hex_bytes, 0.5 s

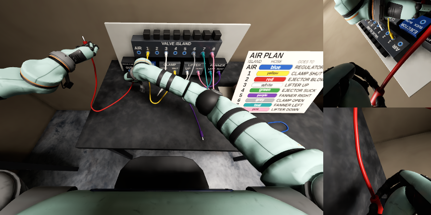R -160 452 457, 7 87 49, -98 -2 19, 3, tips 15 27 90, 15 48 92, 6 38 53. L -286 228 425, -26 6 96, -96 9 -27, 3, tips 14 -27 90, 16 -48 91, 6 -38 53. Base. Head 0 52. Camera 523, 0 85 53, 100 0 0

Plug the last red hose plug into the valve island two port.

63679851181486475DFFF80080080080080080080080080047067F7D29D476A7E0FFF7F581880D7F87E680D800800800800800800800800
